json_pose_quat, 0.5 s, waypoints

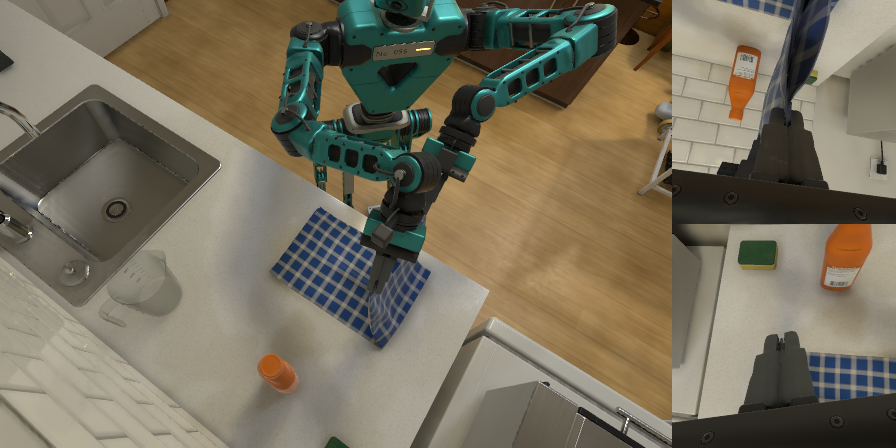R 670 -209 276, 53 -31 -79, -52 -86 -1, 4. L 536 -85 276, 61 -50 -62, 63 77 0, 4. Camera 865 -345 933, -44 12 -89, 19 98 4
{"right": {"position": [0.670, -0.209, 0.276], "rotation": [0.085, 0.910, -0.255, 0.316], "gripper": 0.004}, "left": {"position": [0.536, -0.085, 0.276], "rotation": [0.410, 0.303, 0.848, -0.147], "gripper": 0.004}}

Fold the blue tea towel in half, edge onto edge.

{"right": {"position": [0.660, -0.219, 0.265], "rotation": [0.086, 0.914, -0.268, 0.290], "gripper": 0.006}, "left": {"position": [0.526, -0.093, 0.266], "rotation": [0.408, 0.304, 0.848, -0.147], "gripper": 0.005}}
